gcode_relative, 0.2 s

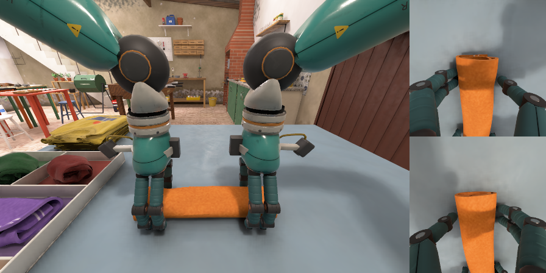R 410 -87 22, -2 0 -100, -100 1 2, 74, tips 0 -46 146, 12 45 147, -12 44 147. L 410 83 19, -1 0 -100, 100 -1 -1, 71, tips 0 45 146, 12 -43 147, -12 -44 147. Base. Head 0 24. Camera 200 0 250, 91 0 -41, 0 -100 0

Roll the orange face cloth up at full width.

T1 G91 G1 X1.1 Y0.5 Z-1.2 A0.0 B-0.5 C0.5 S62.2
T1 M100 (thumb) 0.0 2.6 0.0
T1 M100 (index) 0.0 -4.4 0.0
T1 M100 (middle) 0.0 -2.3 0.0
T2 G91 G1 X-0.6 Y-1.5 Z1.5 A0.0 B0.5 C0.0 S64.2
T2 M100 (thumb) 0.0 -3.6 0.0
T2 M100 (index) 0.0 3.2 0.0
T2 M100 (middle) 0.0 2.1 0.0
